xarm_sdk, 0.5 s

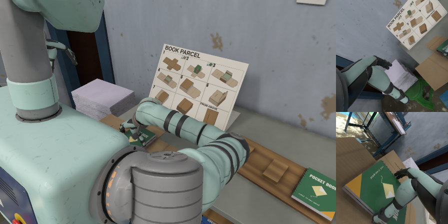R 373 132 846, 9 1 -100, 5 100 1, 81, tips 14 -21 98, 17 99 98, 4 98 101. L 329 399 1101, 0 0 -100, -100 0 0, 81, tips 13 10 103, 18 -89 104, 3 -89 105. Base. Camera -86 -346 1433, 68 46 -58, 56 -83 0
right.set_servo_cartesian([373.4, 132.2, 846.2, 179.2, 5.1, 177.0])
right.set_gripper_position(850)
right.move_thumb(14.1, -20.6, 97.7)
right.move_index(17.4, 98.5, 98.5)
right.move_middle(3.7, 98.2, 100.6)
left.set_servo_cartesian([328.6, 398.5, 1101.3, 179.9, 0.0, -90.1])
left.set_gripper_position(850)
left.move_thumb(12.7, 10.3, 103.3)
left.move_index(17.8, -89.0, 104.3)
left.move_middle(3.5, -89.5, 105.3)
base.move(0.0, 0.0, 0.0)

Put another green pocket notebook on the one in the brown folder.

right.set_servo_cartesian([373.3, 131.9, 844.3, 179.1, 5.2, 177.0])
right.move_thumb(12.0, -23.3, 95.4)
right.move_index(17.6, 101.4, 95.7)
right.move_middle(3.7, 102.0, 98.2)
